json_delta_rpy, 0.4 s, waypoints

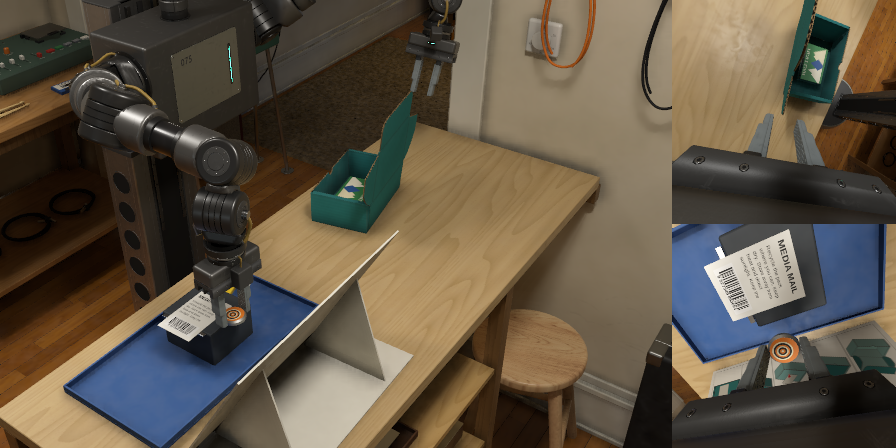R 614 -483 975, 1 0 -100, 10 99 0, 43. L 549 275 1087, -3 -35 -93, -98 -19 10, 30. Base. Camera 1380 -1245 1879, -48 67 -56, 82 57 -1

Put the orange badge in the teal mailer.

{"right": {"position": {"x": -38.0, "y": 141.3, "z": 12.0}, "rotation": {"roll": -0.3, "pitch": 0.3, "yaw": -23.1}, "grip": 0.37}, "left": {"position": {"x": -0.1, "y": 0.3, "z": 0.0}}, "base": {"forward": -0.2, "left": 0.0, "turn_left": 0.0}}
